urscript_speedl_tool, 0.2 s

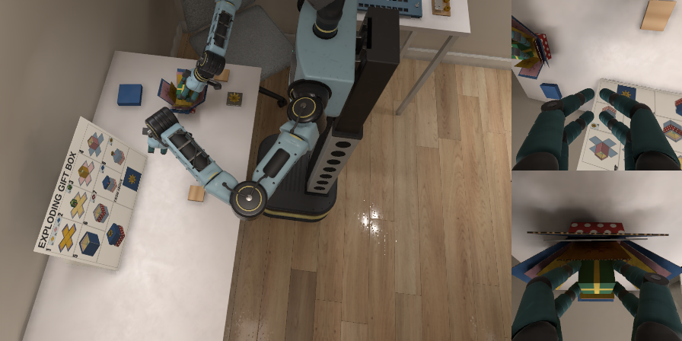R -237 1234 805, -54 84 5, -9 0 -100, 39, tips 18 -28 131, 19 28 131, -19 28 131, -19 -28 131. L -284 1096 531, -27 94 22, -6 22 -97, 6, tips 19 11 131, 19 -11 131, -19 -12 131, -19 11 131. Base. Camera 2118, 2 93 37, 100 -2 0

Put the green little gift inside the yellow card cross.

speedl(in_tool([0.008, 0.000, 0.014, 0.00, 0.00, 0.00]), a=5) # right
rq_move(200) # right
set_thumb([0.000, 0.000, 0.000]) # right
set_index([0.000, 0.000, 0.000]) # right
set_middle([0.000, 0.000, 0.000]) # right
set_ring([0.000, 0.000, 0.000]) # right
speedl(in_tool([0.000, 0.000, 0.000, 0.00, 0.00, 0.00]), a=5) # left
rq_move(241) # left
set_thumb([0.000, 0.000, 0.000]) # left
set_index([0.000, 0.000, 0.000]) # left
set_middle([0.000, 0.000, 0.000]) # left
set_ring([0.000, 0.000, 0.000]) # left
set_base([0.000, 0.000, 0.00])
